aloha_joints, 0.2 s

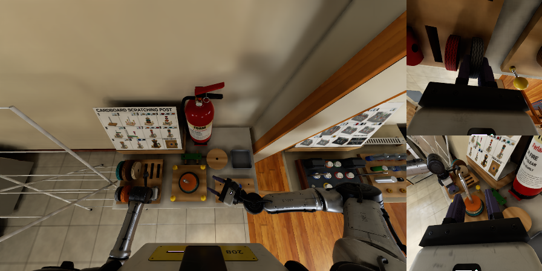R joints 33 51 -105 133 -56 -31 86, 233 -43 282, 42 86 -28, 90 -44 0, 42. L joints -31 14 -2 110 11 -77 7, 188 293 47, 0 0 -100, 2 -100 0, 19. Torso joints 538. Base. Head 0 69. Camera 216 0 913, 36 0 -93, 0 -100 0
[-0.548, 0.239, -0.030, 1.915, 0.194, -1.348, 0.129, 0.21, 0.582, 0.884, -1.829, 2.315, -0.978, -0.539, 1.500, 0.45, 0.538, 0.000, 0.000, 0.000, 0.001, 1.201]

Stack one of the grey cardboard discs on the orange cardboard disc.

[-0.548, 0.239, -0.029, 1.915, 0.194, -1.348, 0.129, 0.15, 0.582, 0.884, -1.829, 2.315, -0.978, -0.539, 1.500, 0.45, 0.538, 0.000, 0.000, 0.000, 0.002, 1.201]
